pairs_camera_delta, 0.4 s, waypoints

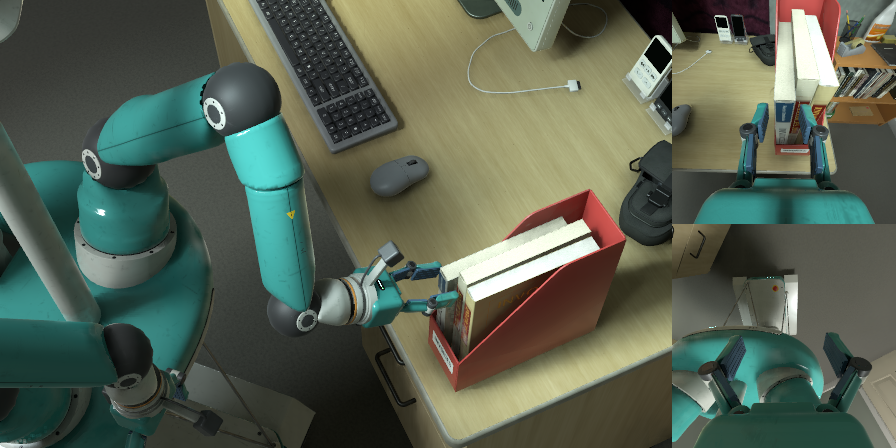R -229 272 1333, 5 54 84, -37 79 -48, 96. L 145 87 1449, 86 -11 51, 40 76 -51, 40. Camera 1489, -5 -54 -84

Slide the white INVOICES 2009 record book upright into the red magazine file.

R: position x=+0 y=+0 z=+0 | L: position x=-18 y=+4 z=+16 rotation rx=+0.0 ry=-0.1 rz=+0.0
